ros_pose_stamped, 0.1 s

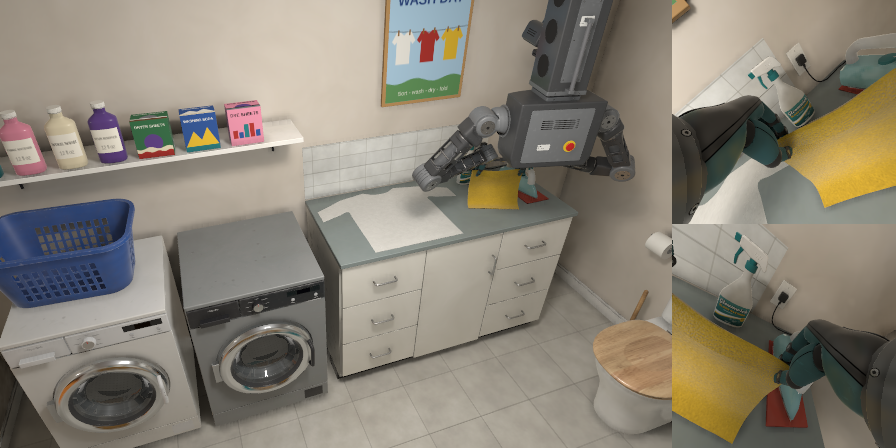R 336 -117 1067, 18 -2 -98, 98 -6 18, 2, tips 16 36 125, 22 52 126, 4 53 126, -12 47 122. L 348 99 1065, 17 -1 -98, -98 5 -17, 4, tips 15 -39 122, 21 -59 125, 4 -58 124, -13 -57 122. Base. Camera -1652 989 2166, 82 -7 -56, -9 -100 -1
right_pose: {position: {x: 0.3365, y: -0.1169, z: 1.0668}, orientation: {x: 0.727, y: 0.681, z: 0.058, w: 0.068}}
right_gripper: {position: 0.0018}
right_thumb: {thumb_x: 0.0156, thumb_y: 0.0357, thumb_z: 0.1253}
right_index: {index_x: 0.0218, index_y: 0.0523, index_z: 0.1261}
right_middle: {middle_x: 0.0040, middle_y: 0.0527, middle_z: 0.1263}
right_ring: {ring_x: -0.0122, ring_y: 0.0470, ring_z: 0.1219}
left_pose: {position: {x: 0.3481, y: 0.0992, z: 1.0648}, orientation: {x: -0.685, y: 0.723, z: -0.065, w: 0.058}}
left_gripper: {position: 0.0042}
left_thumb: {thumb_x: 0.0154, thumb_y: -0.0393, thumb_z: 0.1225}
left_index: {index_x: 0.0211, index_y: -0.0585, index_z: 0.1246}
left_middle: {middle_x: 0.0041, middle_y: -0.0584, middle_z: 0.1241}
left_ring: {ring_x: -0.0126, ring_y: -0.0572, ring_z: 0.1223}
base: {forward: 0.0000, left: 0.0000, turn_left: 0.000}

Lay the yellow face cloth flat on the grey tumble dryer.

right_pose: {position: {x: 0.3580, y: -0.1127, z: 1.1098}, orientation: {x: 0.715, y: 0.693, z: 0.059, w: 0.067}}
right_gripper: {position: 0.0000}
right_thumb: {thumb_x: 0.0163, thumb_y: 0.0548, thumb_z: 0.1186}
right_index: {index_x: 0.0197, index_y: 0.0419, index_z: 0.1219}
right_middle: {middle_x: 0.0042, middle_y: 0.0467, middle_z: 0.1231}
right_ring: {ring_x: -0.0122, ring_y: 0.0477, ring_z: 0.1218}
left_pose: {position: {x: 0.3626, y: 0.1040, z: 1.1078}, orientation: {x: -0.697, y: 0.711, z: -0.064, w: 0.059}}
left_gripper: {position: 0.0000}
left_thumb: {thumb_x: 0.0165, thumb_y: -0.0466, thumb_z: 0.1194}
left_index: {index_x: 0.0201, index_y: -0.0515, index_z: 0.1226}
left_middle: {middle_x: 0.0041, middle_y: -0.0580, middle_z: 0.1235}
left_ring: {ring_x: -0.0124, ring_y: -0.0558, ring_z: 0.1215}
base: {forward: 0.0000, left: 0.0002, turn_left: 0.000}
